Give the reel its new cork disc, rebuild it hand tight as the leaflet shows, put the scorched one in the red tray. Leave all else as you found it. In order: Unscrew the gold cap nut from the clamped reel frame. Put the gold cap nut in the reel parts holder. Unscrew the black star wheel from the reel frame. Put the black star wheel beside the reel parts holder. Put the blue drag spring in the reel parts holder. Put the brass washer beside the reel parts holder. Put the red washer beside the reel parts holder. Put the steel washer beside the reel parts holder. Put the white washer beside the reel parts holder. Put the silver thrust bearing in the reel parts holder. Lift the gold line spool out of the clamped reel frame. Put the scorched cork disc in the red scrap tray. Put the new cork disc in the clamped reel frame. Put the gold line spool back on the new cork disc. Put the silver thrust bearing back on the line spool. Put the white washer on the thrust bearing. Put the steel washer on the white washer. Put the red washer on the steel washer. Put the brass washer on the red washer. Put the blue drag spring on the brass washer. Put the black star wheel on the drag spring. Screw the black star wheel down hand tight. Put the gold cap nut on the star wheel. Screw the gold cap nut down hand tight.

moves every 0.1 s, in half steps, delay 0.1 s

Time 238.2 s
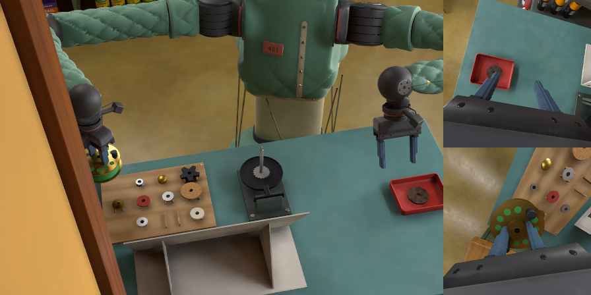C549 R400846544499600498577499436036e348822654 L592840530508589455402500482072e707804599

L422464506e438452438
L421464504e435454441
L419466506e431454442
L417470509e428454442
L417474509e427458444
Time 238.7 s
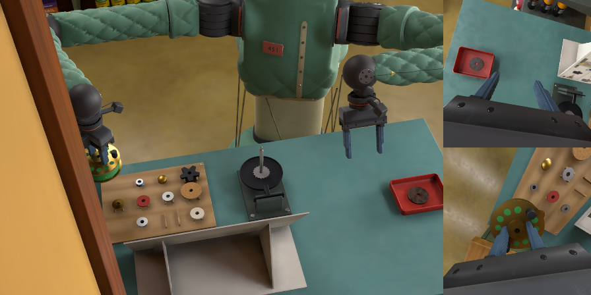C549 R400846544500600498577499436036e348822654 L569832531508589455402500482072e689791584

L415476507e421460444
L418478505e421466449
L418480502e418468452
L418484505e417472454
L417486506e416474455
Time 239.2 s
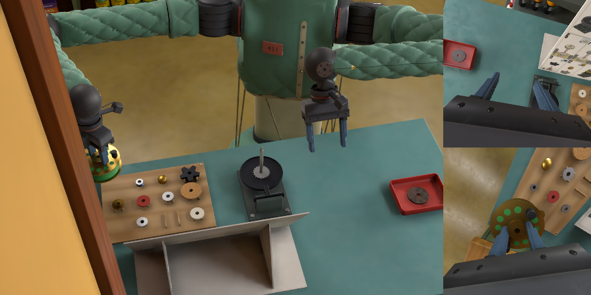C549 R400846544500600498577499436036e348822654 L545827532508589455402500482072e667779571

L415492505e413478458
L412492505e409480459
L414496506e409484462
L418498507e412488465
L417500506e409492468
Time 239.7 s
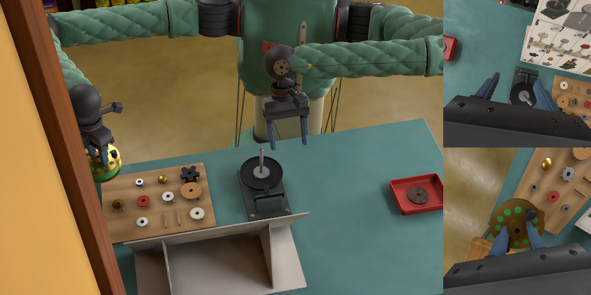C549 R400846544500600498577499436036e348822654 L523826533508589455402500482072e644773562

L412500507e405492469
L415500507e406496474
L415500507e408498475
L417504506e408502478
L417510506e406506479
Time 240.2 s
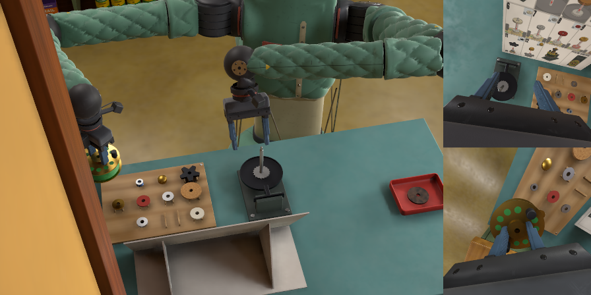C549 R400846544500600498577499436036e348822654 L498827534508589455402500482072e619769557

L418520505e408512481
L421524502e409516482
L422530500e410522481
L425538500e415528482
L432544501e420532485
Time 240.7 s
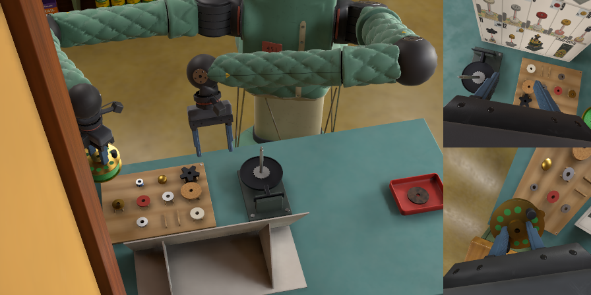C549 R400846544500600498577499436036e348822654 L473837535508589455402500482072e596772553

L436550503e422536486
L448552503e433536486
L462554502e447538486
L479556502e461540485
L490556502e471540486
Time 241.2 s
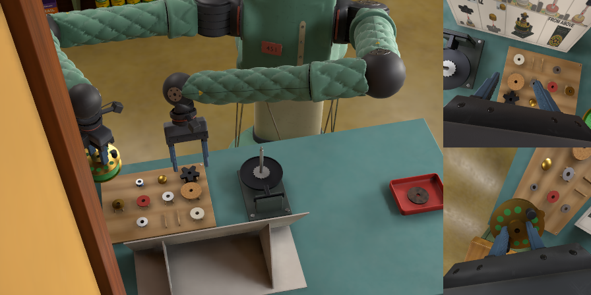C549 R400846544500600498577499436036e348822654 L462851535508589455402500482072e582780550

L496552502e477538486
L500546503e483534486
L503540503e486530489
L503530503
L501522501
